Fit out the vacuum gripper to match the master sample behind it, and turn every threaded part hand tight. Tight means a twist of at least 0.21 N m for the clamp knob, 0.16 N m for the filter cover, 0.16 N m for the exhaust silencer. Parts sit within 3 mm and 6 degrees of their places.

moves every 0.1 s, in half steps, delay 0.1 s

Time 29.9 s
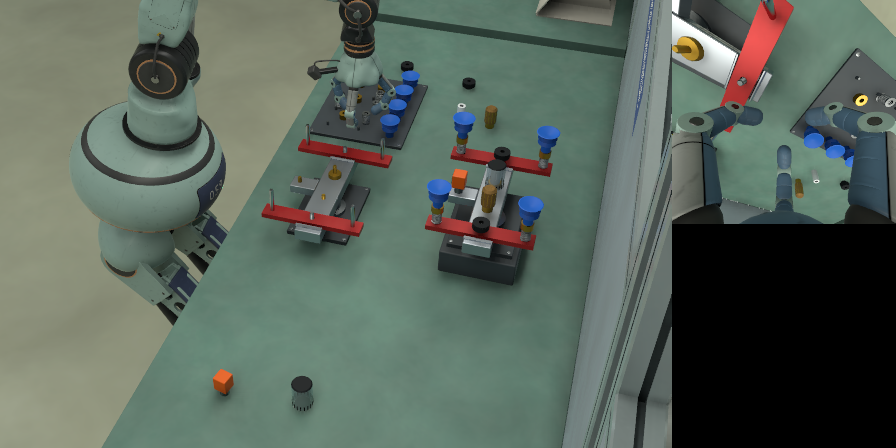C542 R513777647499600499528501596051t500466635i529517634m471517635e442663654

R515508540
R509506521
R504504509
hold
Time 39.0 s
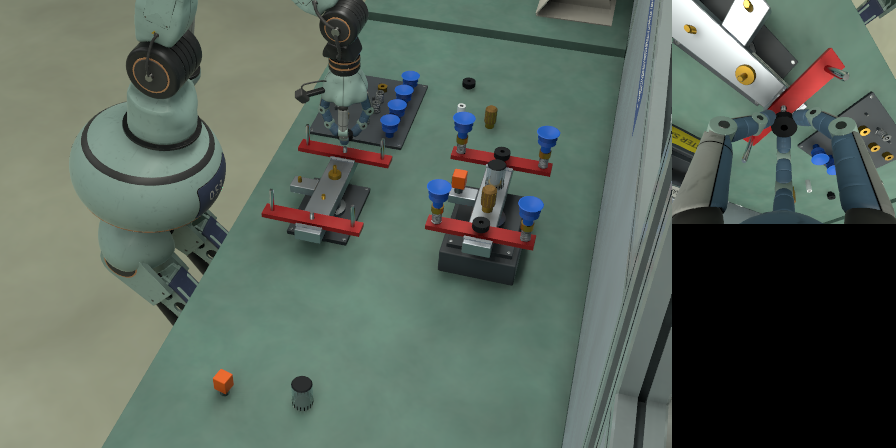C542 R505776629500600500508500600023t500481645i517510646m483510646e439662652

R500504500
hold
hold
R500504500
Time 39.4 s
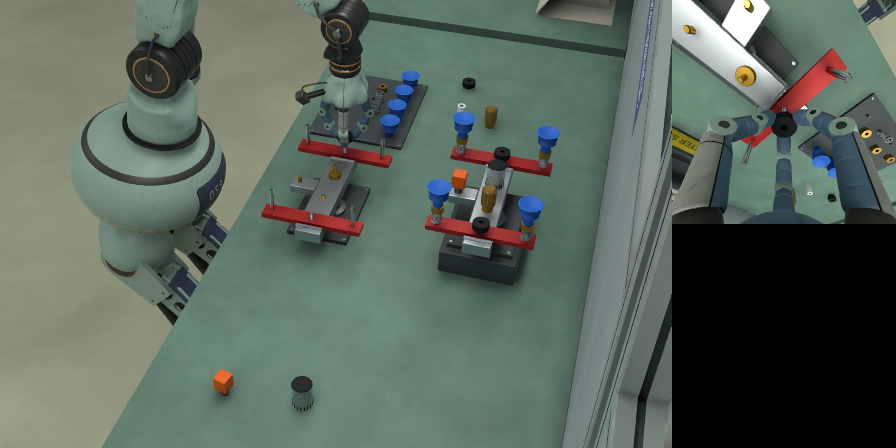C542 R505777629499600500508500600023t500481645i517510646m483510646e439662652

R500510500
R500512500
R500510500
R500508500
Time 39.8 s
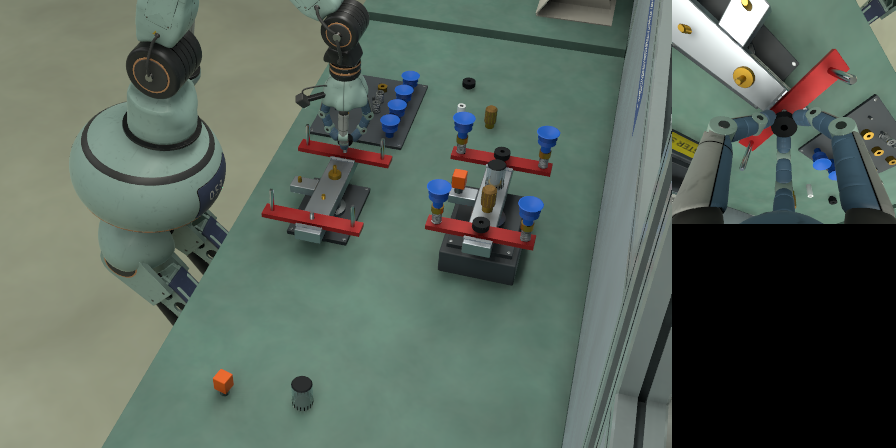C542 R505779629499600500508500600023t500481645i517510646m482510646e441663651

R502508501
R502510501
R500510500
R500506500
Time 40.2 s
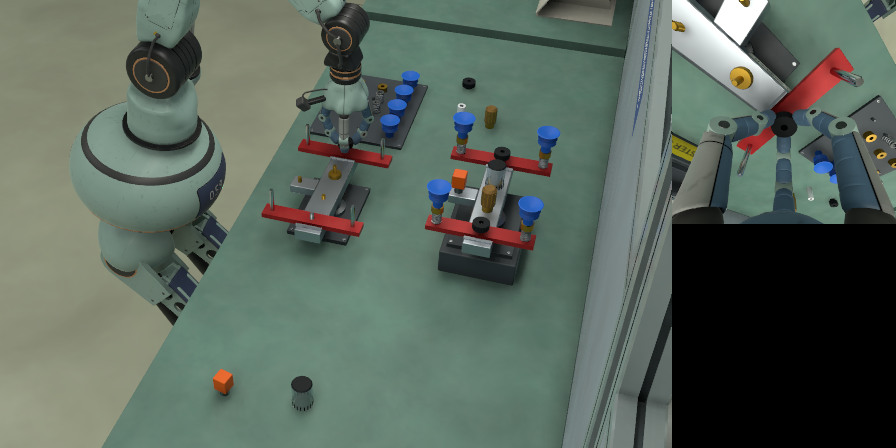C542 R505781629499600500508500600023t500481645i517510646m483510646e442663651

R500504500
hold
hold
R500502500500512500500
R500504500500526500500i478488487m522487487
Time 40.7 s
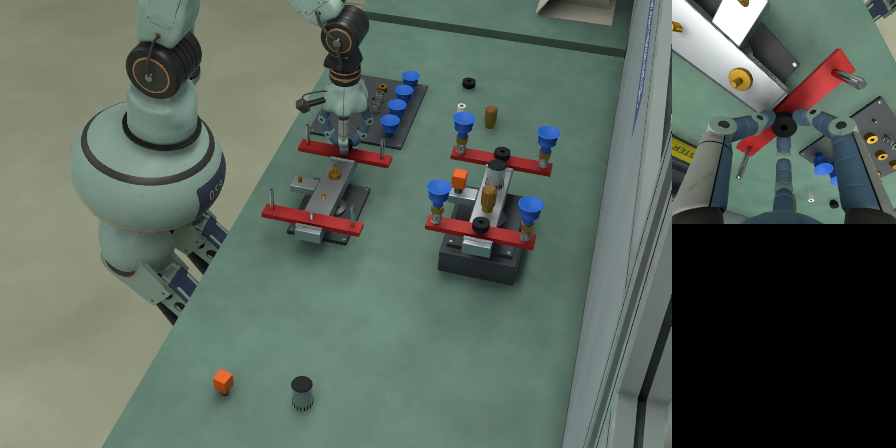C542 R505782629499600500509500600023t500481645i517510646m483510646e442663651

R500504500500542500500
R500504500500560500500
R500502500500584500500
R500502500500606500500
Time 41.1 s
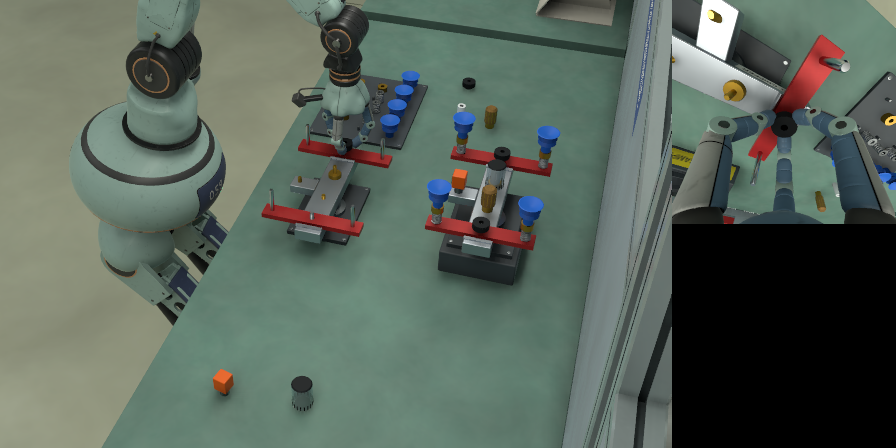C542 R505782629500600500545500589023t500481645i517509646m483510646e442663651

R500504500500616500500
R502504501500616500500
R502502501500616500500
R500502500500614500500
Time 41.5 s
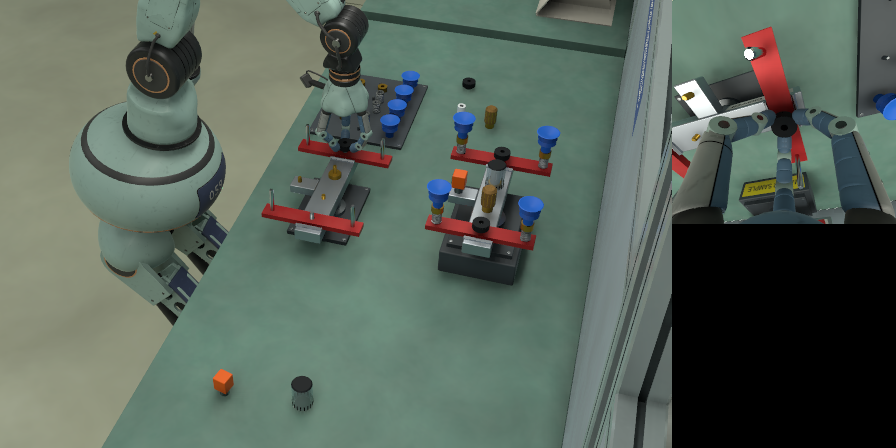C542 R505782629500600500597500523023t500481645i517509646m483510646e442663651

R500504500500614500500
R500504500500614500500
R500502500500616500500i477490487m521485487
R500504500500616500500
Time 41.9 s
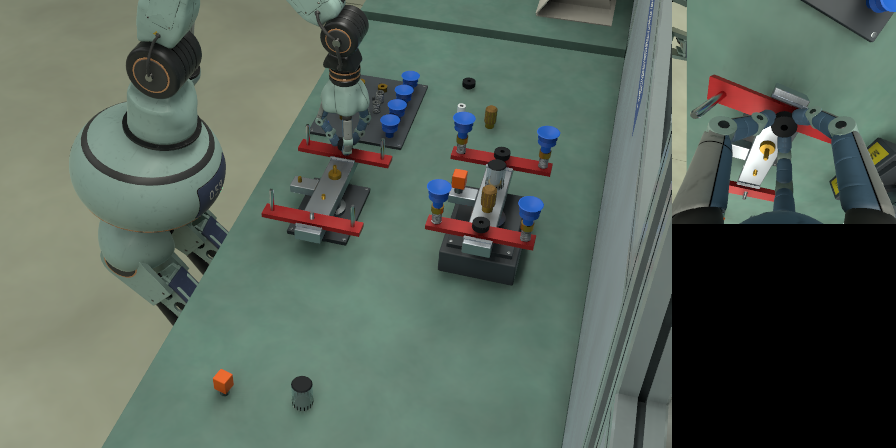C542 R505782629500600500586500449023t500481645i518509646m483510646e442663651

R500504500500616500500
R501502498500616500500
R501502498500616500500
R500504500500614500500
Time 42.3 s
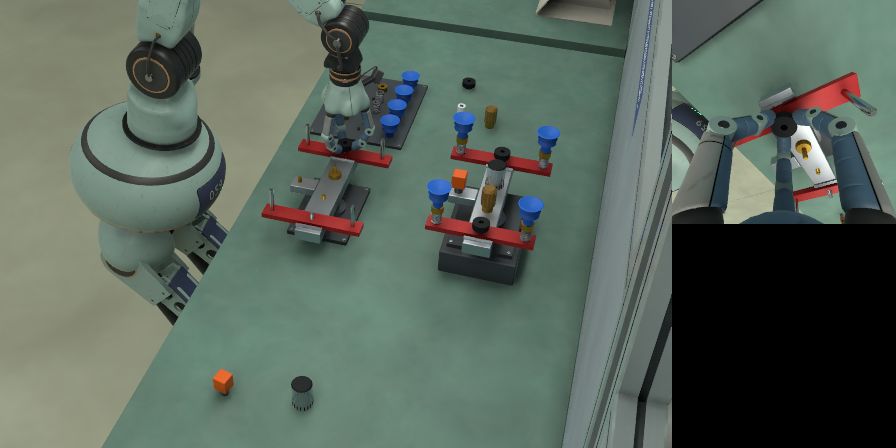C542 R505782629500600500504500400023t500481645i517510646m483510646e442663651

R500504500500614500500
R500502500500616500500
R500502500500616500500
R500504500500616500500
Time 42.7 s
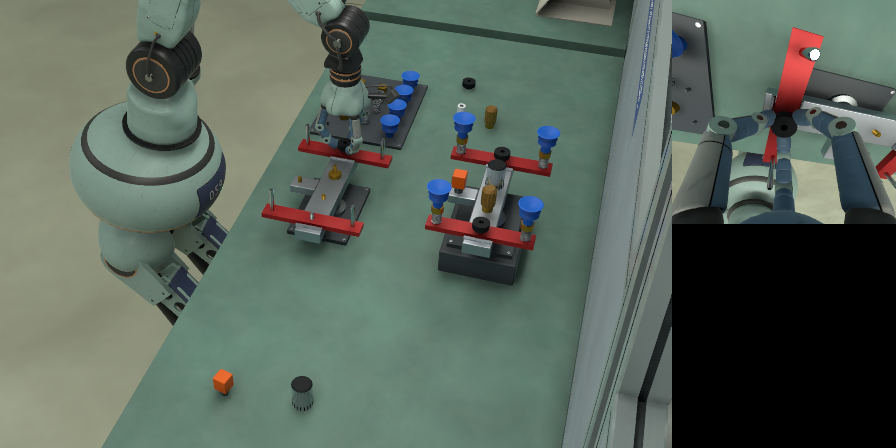C542 R505782629500600500426500433023t500481645i517510646m483510646e442663651

R500504500500614500500
R500502500500608500500
R500502500500568500500
R500504500500522500500
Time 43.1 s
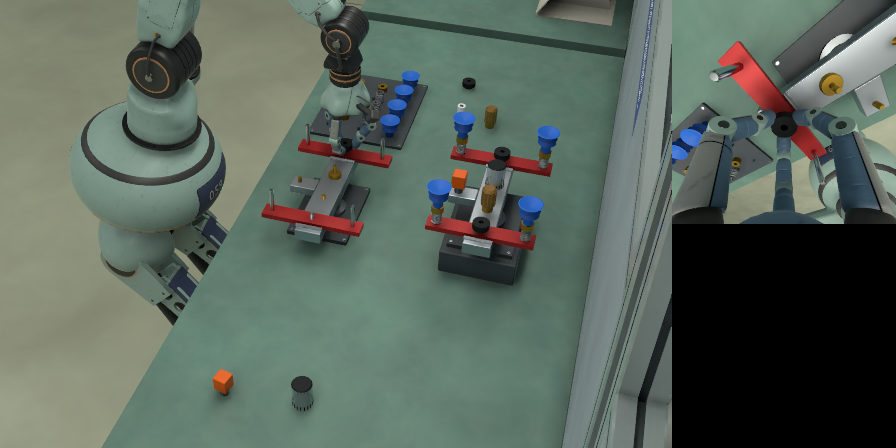C542 R505782629500600500400500507023t500481645i517510646m483510646e442663651

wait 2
Rt500509496i488494494m512492494
Rt500501500i499500500m501500500
R500504500500494500500t500498500i502501500m498501500
R500504500500488500500t500496500i503502500m497502500
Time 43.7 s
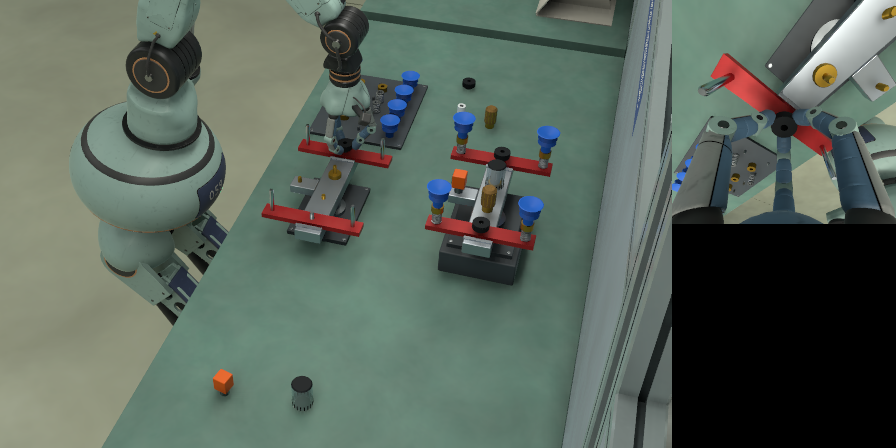C542 R505782629500600500401500511025t500480646i518510646m482511646e442663651

R500504500499472502500t500494500i505503500m495503500
R500502500499450502500t500493500i506503500m494503500
R500498500500422500500t500496501i504502501m496502501
R500496500501398498500
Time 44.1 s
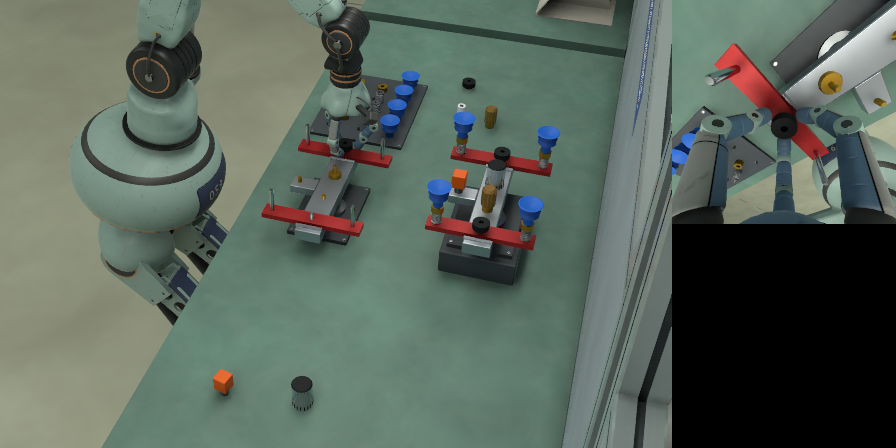C542 R505783629499600500401499489035t500474646i522513646m478513646e443664651

R499498502501390498500
R500498500500388500500
R500498500500388500500
R500500500500388500500
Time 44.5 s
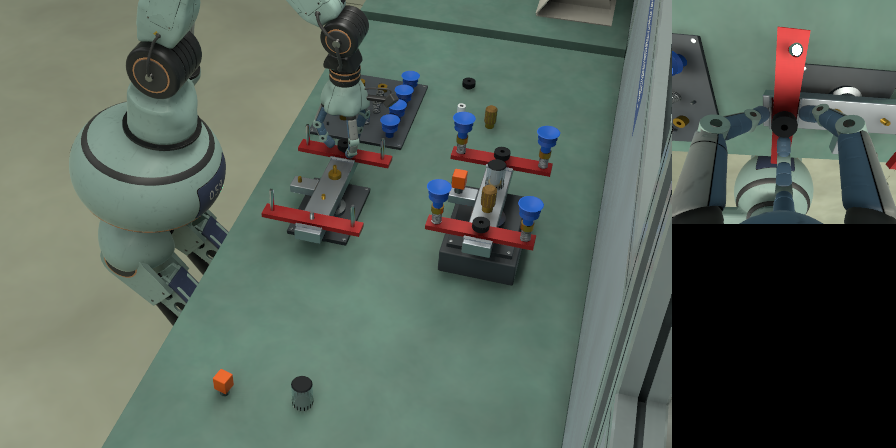C542 R505782629500600500440500420040t500473647i524514647m475514647e442663651

R500500500500388500500
R500500500500388500500
R500500500500388500500
R500500500500388500500
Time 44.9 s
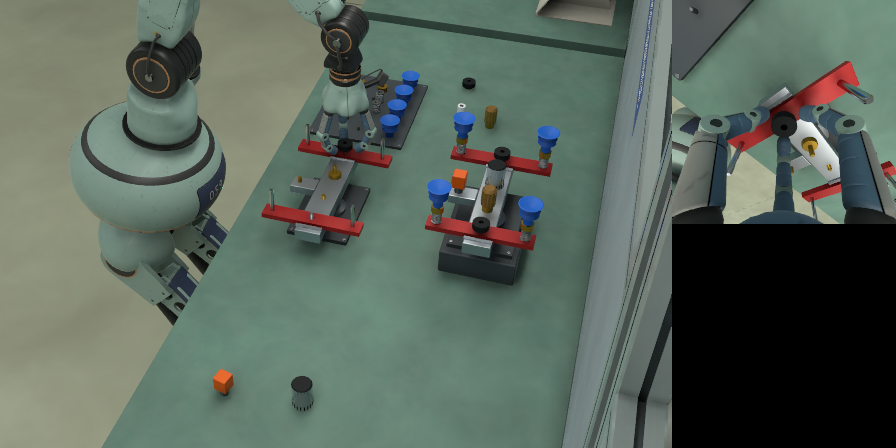C542 R505782629500600500531500405039t500473647i524514647m475514647e442663651

R500500500500388500500
R500500500500390500500
R500500500500388500500
R498500499500388500500
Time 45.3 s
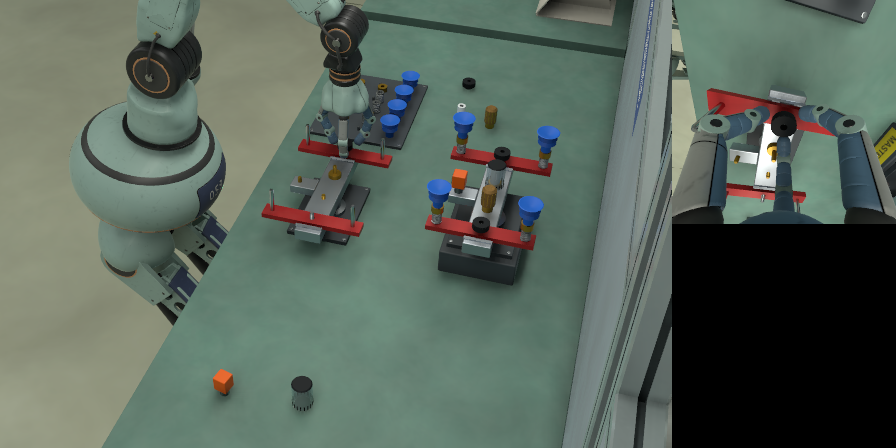C542 R505782629500600500588500452039t500473647i524514647m475514647e442663651

R498500499500386500500
R500500500500388500500
R502500501499388502500
R500500500499388502500
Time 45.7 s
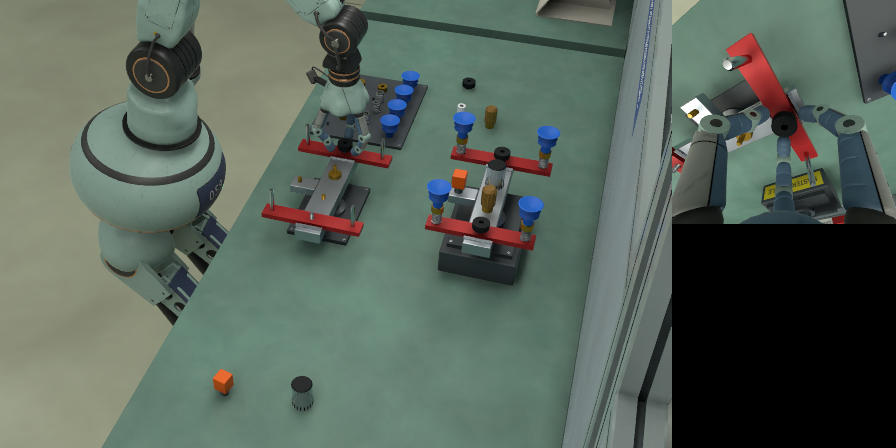C542 R505782629500600500594499535039t500473647i524514647m475514647e442663651

R500500500500388500500
R500500500500390500500
R500500500500388500500
R500500500500388500500
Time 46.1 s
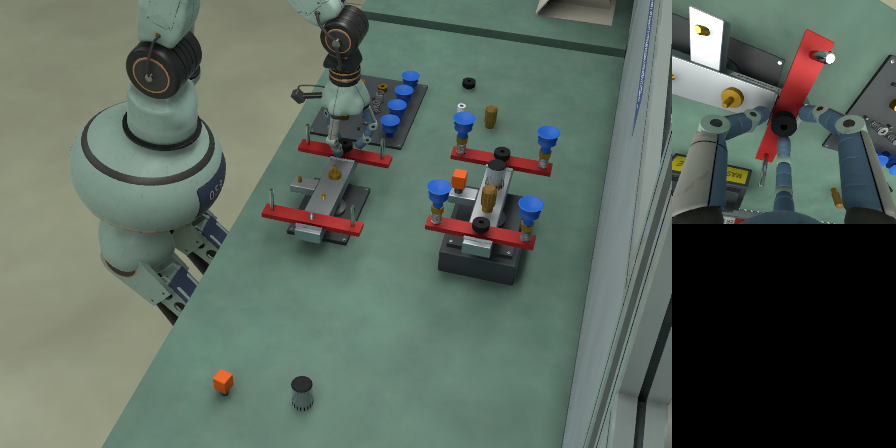C542 R505782629500600500525500597039t500473647i524514647m475514647e442663651

R500500500500388500500
R500500500500390500500
R500500500500390500500
R500500500500394500500
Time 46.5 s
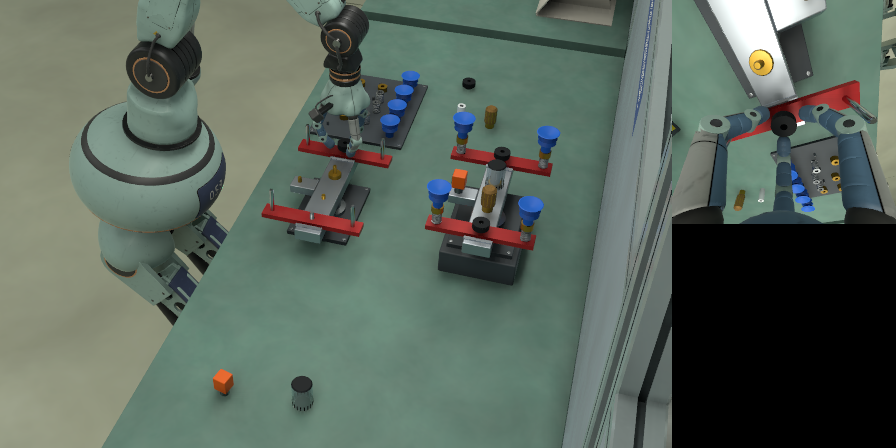C542 R505782629500600500453500588039t500473647i524514647m475514647e442663651

R500500500500436500500
R500500500500478500500
hold
hold
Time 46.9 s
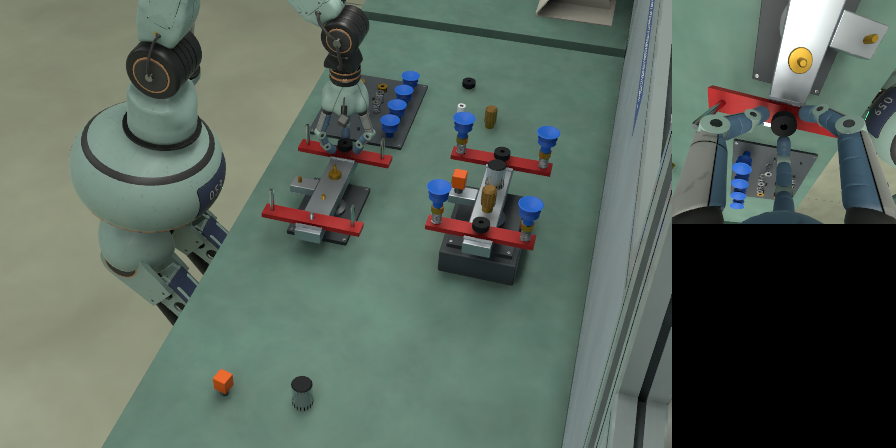C542 R505782629500600500416500554039t500473647i524514647m475514647e442663651

Rt500505500i495497500m505497500
R500500500500502500500
Rt500505500i495497500m505497500
R500500500500504500500t500505500i495497500m505497500
Rt500505500i495497500m505497500
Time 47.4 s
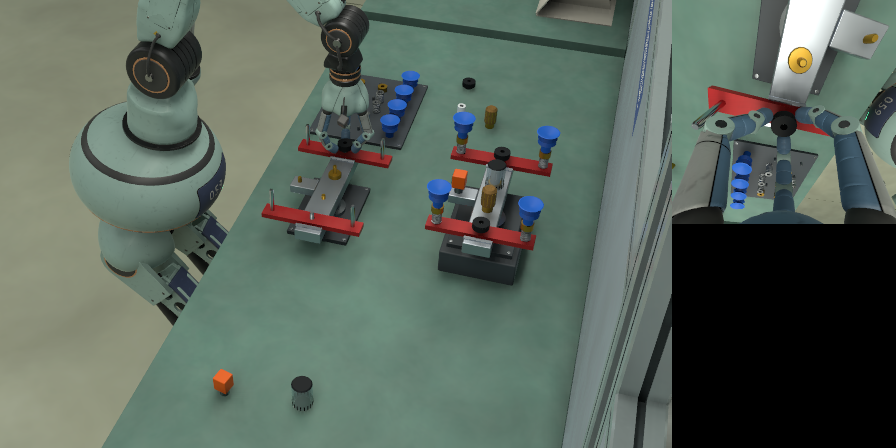C542 R505782629500600500416500555029t500478647i520511647m480511647e442663651

R500500500500506500500t500501500i495497500m506497500
R500500500500516500500t500505497i493496496m508496496
R500500500500530500500t500515493i481490489m519489489
R500500500500562500500t500524488i471485480m528483480
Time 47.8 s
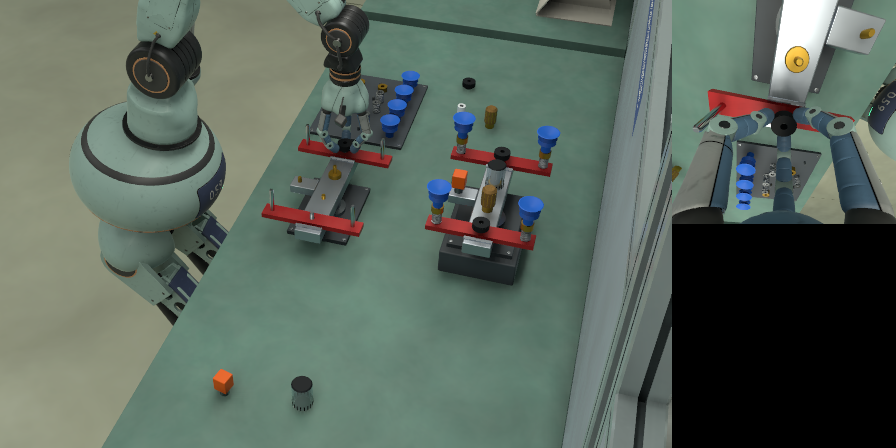C542 R505782629500600500420500560025t500479647i518510648m482510648e442663651

R501500498500596500500t500524487i470484479m529482479
R500500500500610500500m528482479
R500500500500614500500
R500498500500616500500i470485479
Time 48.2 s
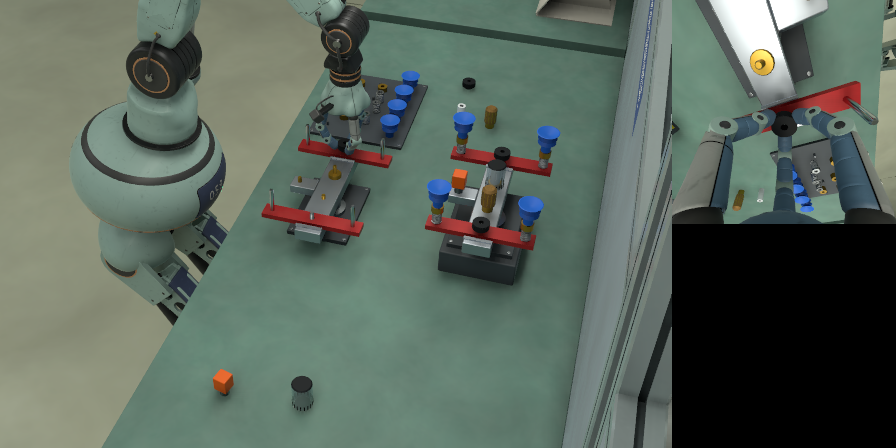C542 R505782629500600500483500598022t500481646i518509646m484511646e442663651

R500498500500616500500m527481479
R500500500500614500500
R500500500500614500500
R500498500500612500500
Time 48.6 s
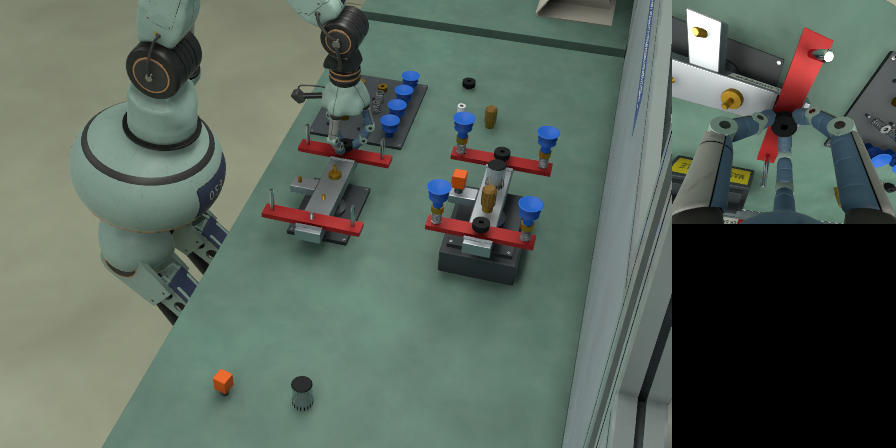C542 R505782629500600500557500582022t500481646i517509646m484510646e442663651

R500498500500614500500
R500498500500614500500
R500498500500612500500
R500498500500612500500
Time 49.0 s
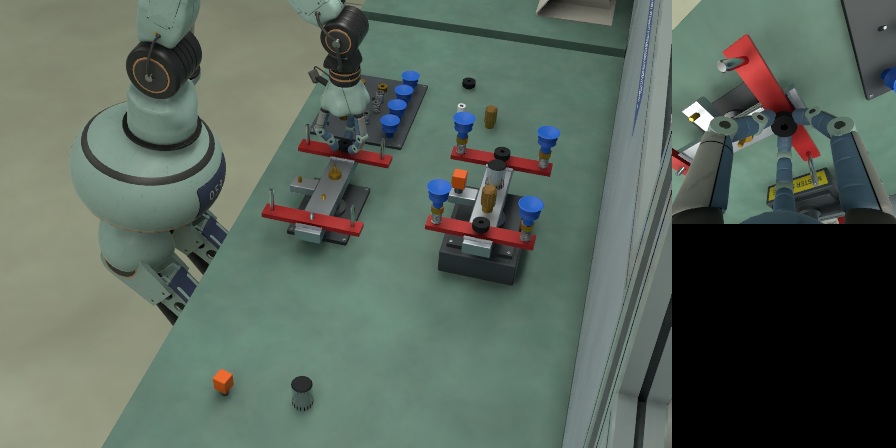C542 R505782629500600500600500509022t500481646i517509646m484510646e442663651

R500498500500614500500
R500498500500616500500
R500500500500614500500
R500500500500614500500
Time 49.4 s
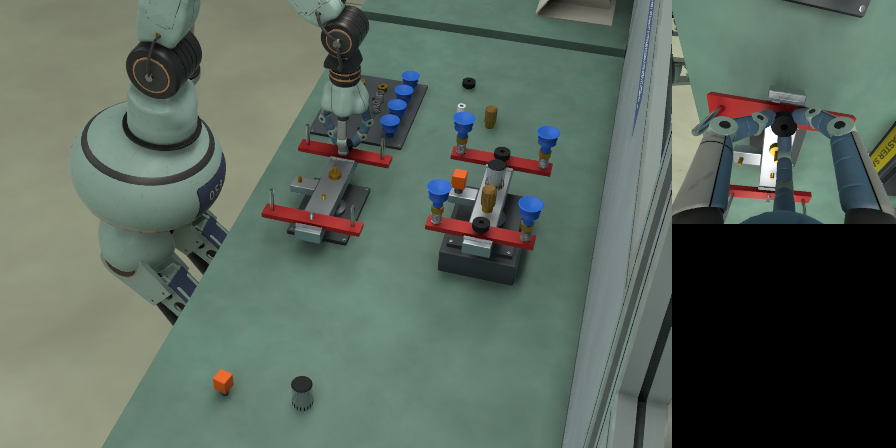C542 R505782629500600500563500422022t500481646i517509646m484510646e442663651

R500498500500614500500
R500498500500614500500
R500498500500614500500
R500500500498614499500i470486479m527480479
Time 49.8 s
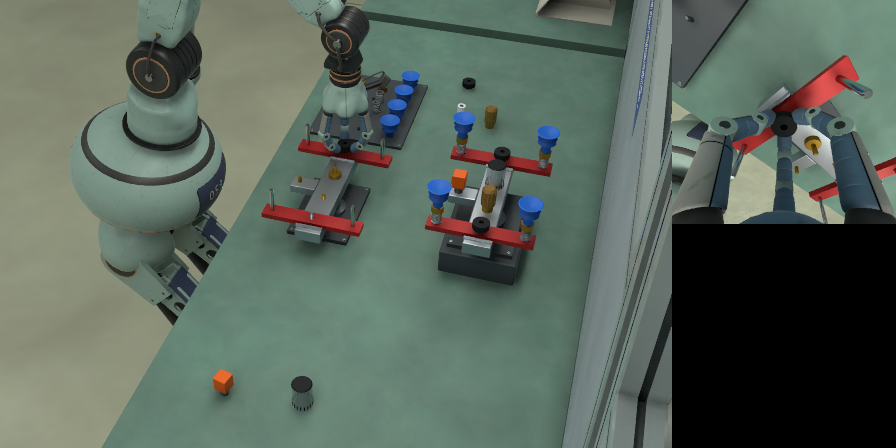C542 R505782629500600500481500402022t500481646i517509646m484510646e442663651

R500500500498612499500
R500498500500616500500
R500498500500614500500
R500498500500614500500
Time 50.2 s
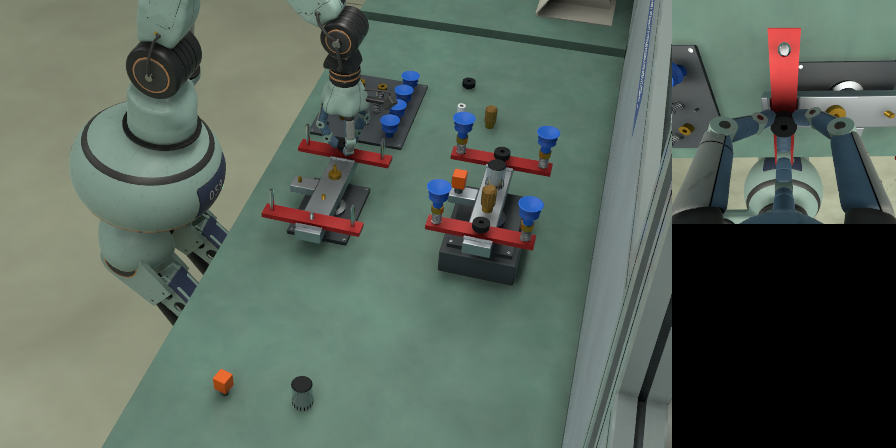C542 R505782629500600500413500451022t500481646i516510646m483509646e442663651

R500498500500608500500
R500500500500566500500
hold
R500498500
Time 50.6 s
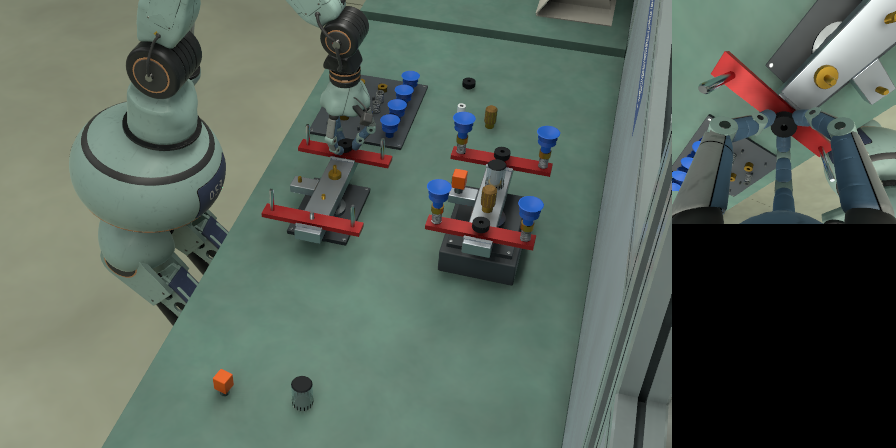C542 R505783629500600500401500510022t500481646i516510646m483509646e442663651

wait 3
Ri472484480m528482479
R499498502
hold
hold
Rt500512495i484492492m516490492
R500496500500498500500t500501500i499500500m501500500
R500498500500496500500t500498500i502501500m498501500
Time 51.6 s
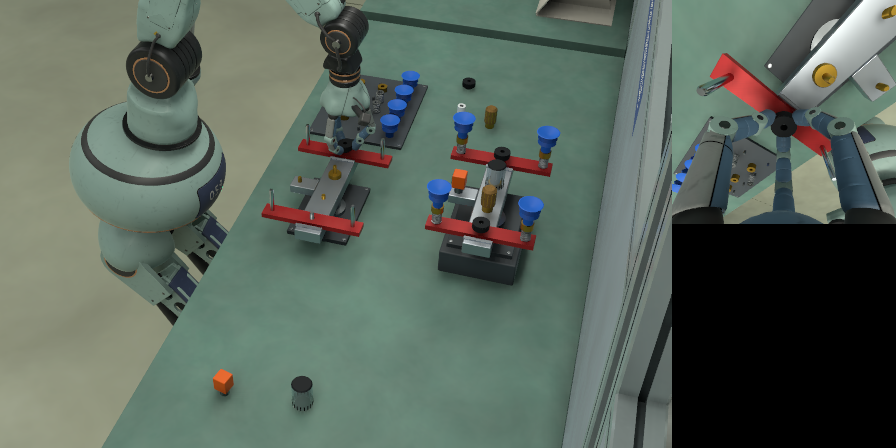C542 R505782629500600500401500511022t500481646i517510646m483509647e442663651

R500498500500490500500t500496500i503502500m497502500
R500498500500472500500t500493499i506503499m494503499
R500500500500452500500t500492499i506503499m494504499
R500500500500424500500t500496500i504502500m496503500
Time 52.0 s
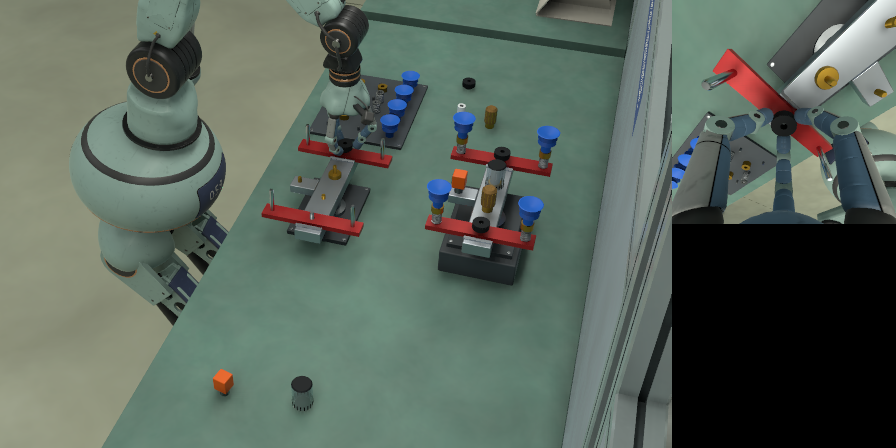C542 R505782629500600500400500500031t500476646i520512646m479511647e442663651

R500500500500400500500
R500500500500390500500
R500500500500386500500
R500500500500386500500
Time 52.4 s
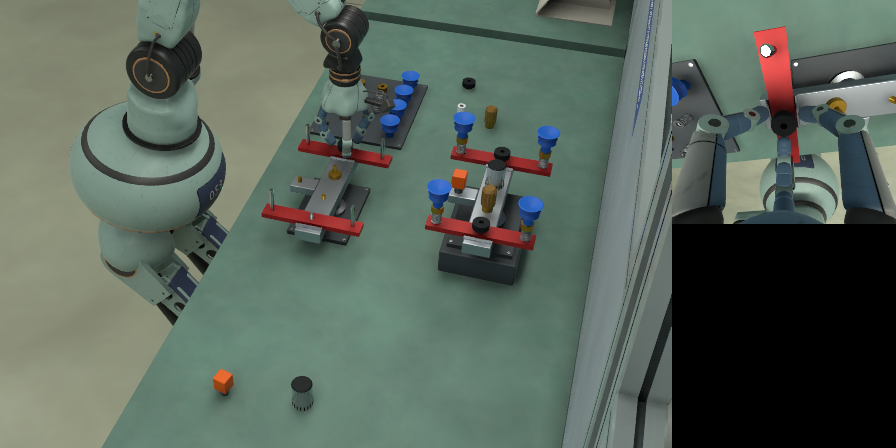C542 R505782629500600500431500428040t500472646i524514646m475514647e442663651

R500500500500390500500
R500500500500388500500
R500500500500388500500
R500500500500388500500
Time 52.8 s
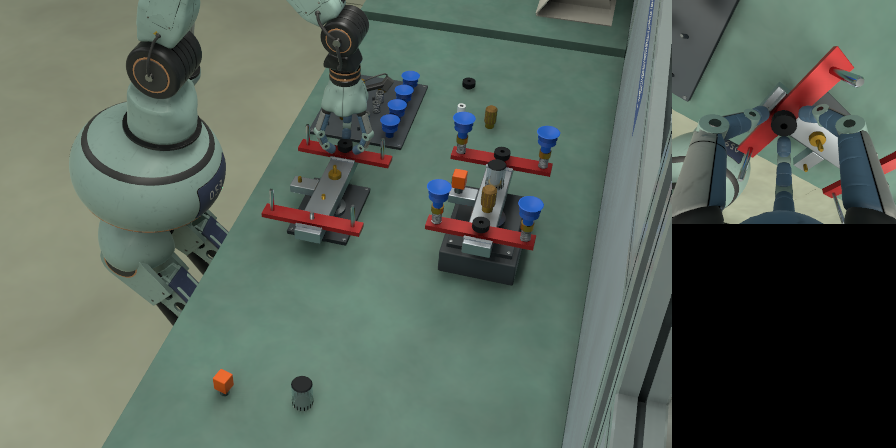C542 R505782629500600500499500400040t500472646i524514646m475514647e442663651

R500500500500388500500
R500500500500390500500
R500500500502390501500
R500500500502388501500
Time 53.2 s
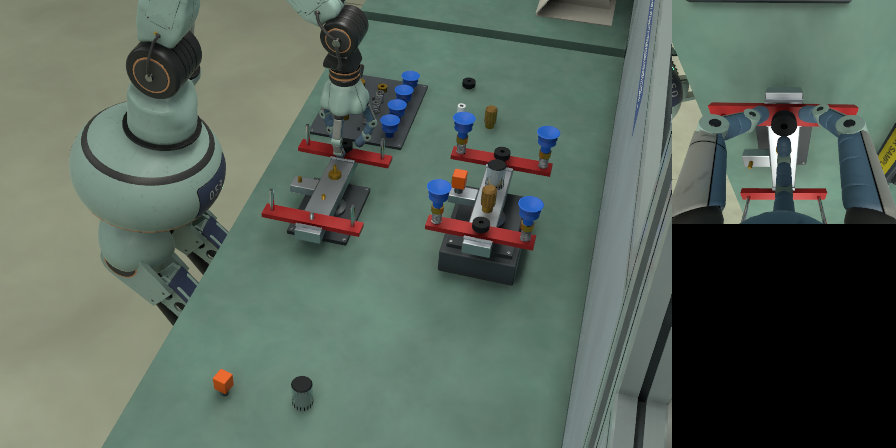C542 R505782629500600500575500434040t500472646i524514646m475514647e442663651

R500500500500388500500
R500500500500390500500
R500500500500388500500
R500500500500388500500
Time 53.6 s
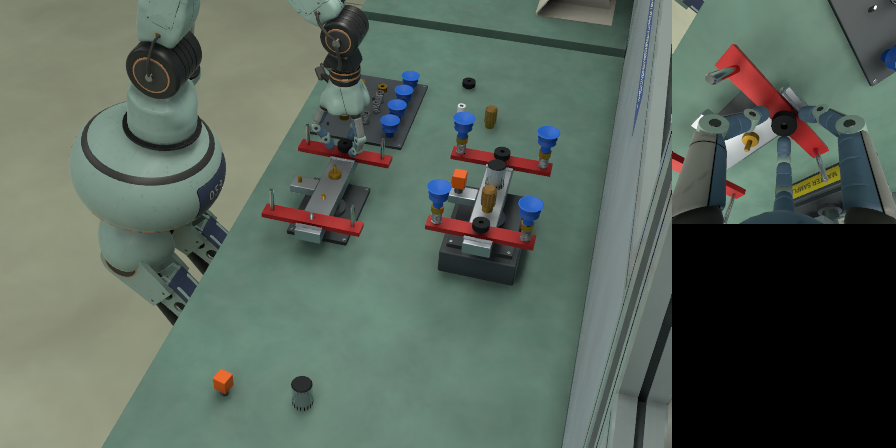C542 R505782629500600501599500513040t500472646i524514646m475514647e442663651

R500500500500386500500
R500500500500386500500
R500500500500388500500
R502500501500388500500
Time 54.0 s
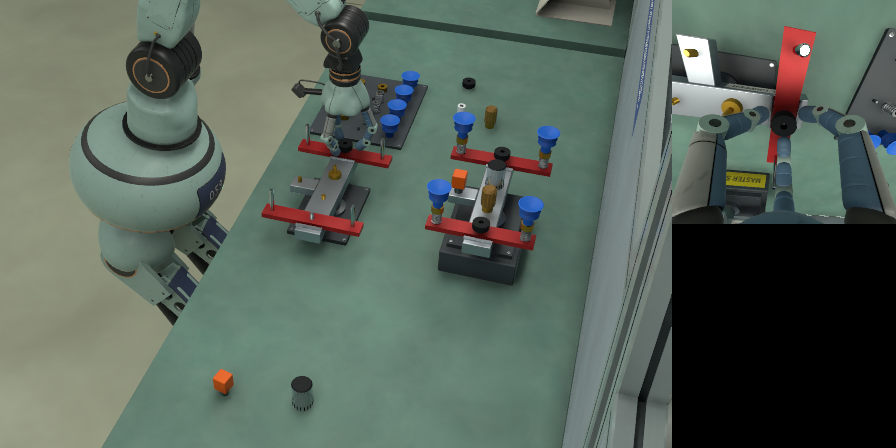C542 R505782629499600500545500589040t500472646i524514646m475514647e442663651

R502500501500388500500
R500500500500388500500
R498500499500386500500
R498500499501388498500
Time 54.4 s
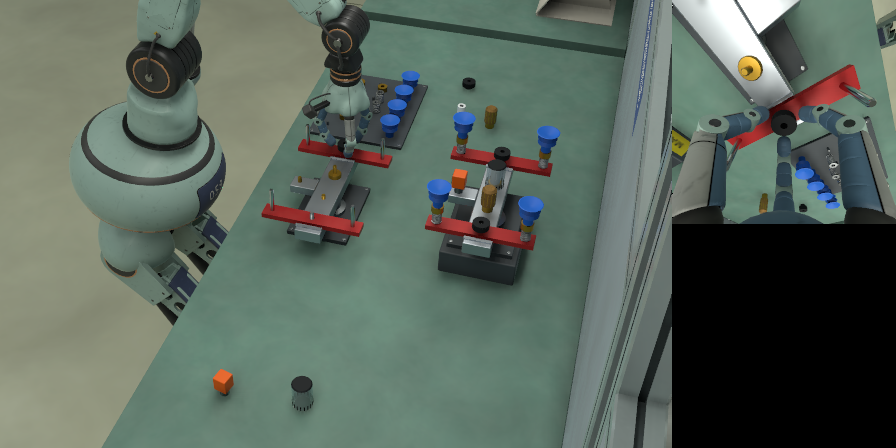C542 R505782629499600500472500596040t500472646i524514646m475514647e442663651

R500500500501396498500
R500500500500436500500
R500500500500478500500
hold
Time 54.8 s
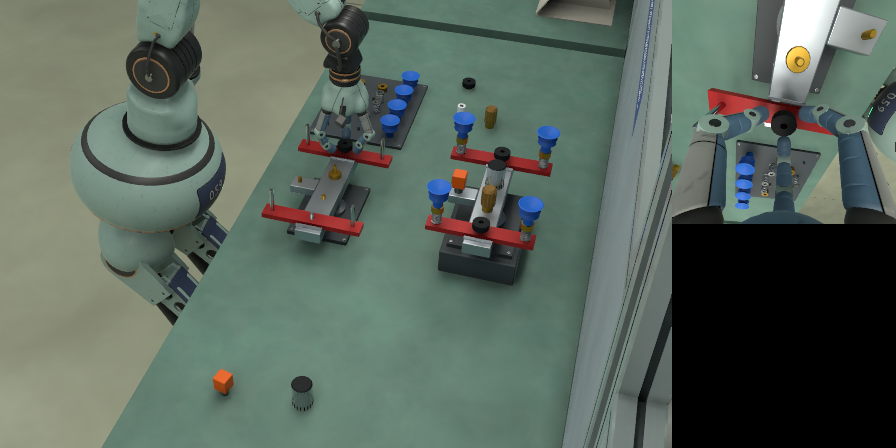C542 R505782629500600500417500556040t500472646i524514646m475514647e442663651

hold
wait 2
R500502500
hold
hold
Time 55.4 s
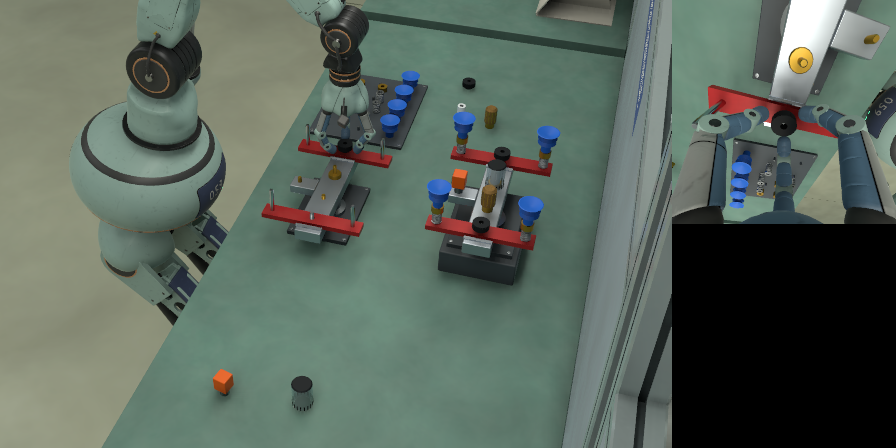C542 R505782629500600500416500554040t500472646i524514646m475514647e442663651

hold
Rt500504500i496498500m505497499
R500500500500502500500
Rt500504500i496498500m505497500
R500500500500502500500t500504500i496498500m504498500
